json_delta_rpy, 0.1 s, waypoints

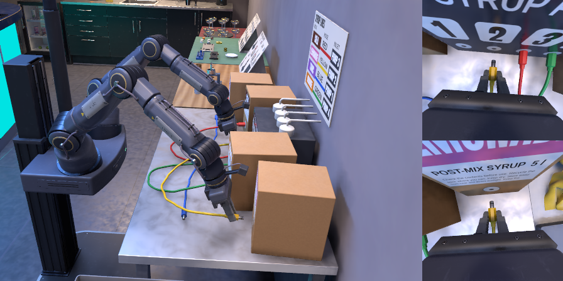R 630 -436 68, 40 -3 -92, -7 -100 0, 17. L 655 27 69, 40 0 -92, 0 -100 0, 17. Base. Camera 580 -1331 779, -2 89 -46, 100 4 4

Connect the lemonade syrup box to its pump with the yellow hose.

{"right": {"position": {"x": 4.4, "y": -1.1, "z": -7.0}, "rotation": {"roll": 0.0, "pitch": -1.3, "yaw": 0.0}, "grip": 0.00}, "left": {"position": {"x": 4.3, "y": -0.1, "z": -9.0}, "rotation": {"roll": -0.2, "pitch": -1.5, "yaw": 0.2}, "grip": 0.00}, "base": {"forward": 0.4, "left": -0.1, "turn_left": 0.0}}
